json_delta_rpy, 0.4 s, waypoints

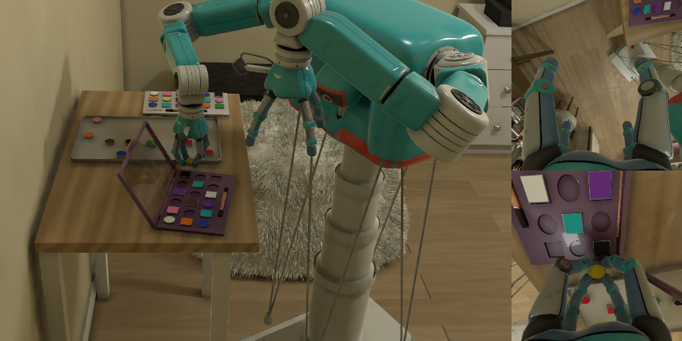R 367 -217 42, 0 0 -100, 8 -100 0, 23, tips 0 -18 123, 18 0 123, 0 18 123, -18 0 123. L 432 242 359, 0 0 -100, 0 -100 0, 126, tips 0 73 123, 73 0 123, 0 -73 123, -73 0 123. Base. Camera 1069 1075 911, -49 -70 -52, -84 54 6

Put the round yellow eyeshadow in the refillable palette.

{"right": {"position": {"x": 60.6, "y": 112.5, "z": -1.4}, "rotation": {"roll": 0.1, "pitch": 0.0, "yaw": 1.9}, "grip": 0.06, "thumb": {"thumb_x": 0.0, "thumb_y": 2.7, "thumb_z": -1.3}, "index": {"index_x": -3.6, "index_y": 0.0, "index_z": -1.5}, "middle": {"middle_x": 0.0, "middle_y": -3.9, "middle_z": -2.0}, "ring": {"ring_x": 3.8, "ring_y": 0.0, "ring_z": -1.6}}, "left": {"position": {"x": 0.2, "y": 0.3, "z": -0.1}}, "base": {"forward": 0.0, "left": -0.1, "turn_left": 0.0}}
